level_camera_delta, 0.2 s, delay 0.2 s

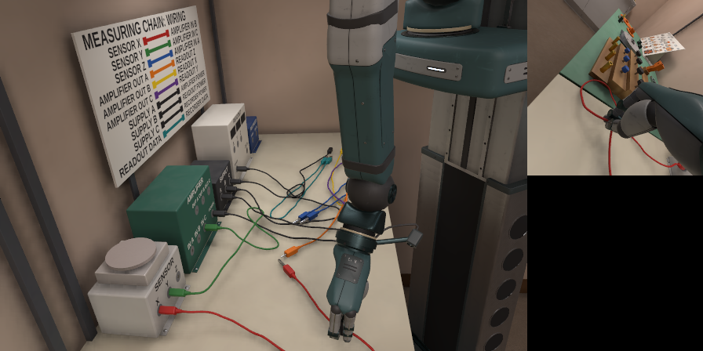R 82 525 474, -13 99 6, -45 -1 -89, 0, tips 16 45 123, 25 51 126, 6 49 124. Base. Camera 567, -4 44 90, 100 9 0

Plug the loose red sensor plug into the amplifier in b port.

R500515500500500500548t500471501i499527499m500529501 B500500500
